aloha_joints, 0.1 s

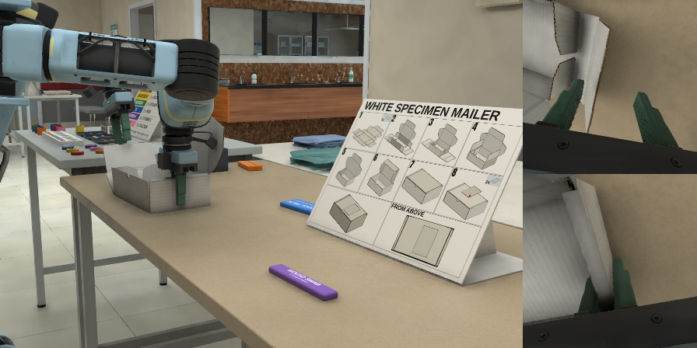R joints 110 25 -106 100 83 -73 76, 468 -91 25, 0 0 -100, 0 -100 0, 9. L joints 133 59 -117 110 -73 64 -136, 469 262 136, 1 -28 -96, 0 96 -28, 59. Torso joints 425. Base. Camera -138 -1355 331, 54 82 -17, 83 -55 0
[2.316, 1.031, -2.043, 1.921, -1.280, 1.120, -2.371, 0.54, 1.921, 0.442, -1.850, 1.742, 1.442, -1.276, 1.334, 0.08, 0.425, 0.000, 0.000, 0.000]

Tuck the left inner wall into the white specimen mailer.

[2.265, 1.117, -2.008, 1.874, -1.179, 1.095, -2.533, 0.54, 1.912, 0.443, -1.855, 1.736, 1.439, -1.267, 1.327, 0.06, 0.425, 0.000, 0.000, 0.000]
